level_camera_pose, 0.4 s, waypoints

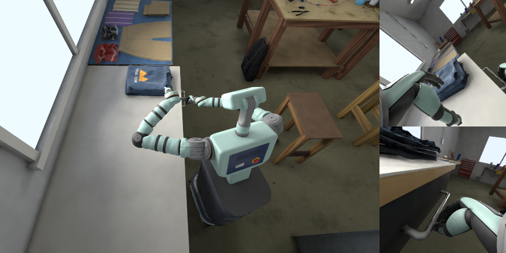R 48 1237 1007, -55 84 0, -5 -3 100, 4, tips 13 31 105, 18 48 106, 3 47 105. L -80 970 835, -9 97 24, 33 26 -91, 70, tips 13 2 104, 18 -80 105, 3 -81 105. Base. Camera 1932, 5 85 53, 100 -6 0
R512809502445584500495497600004t500500500i500500500m500500500 L480742459491597524533526409070t500500500i500500500m500500500 B500500500

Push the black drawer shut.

R510809502445584500495497600005i500501500 Lt500499500
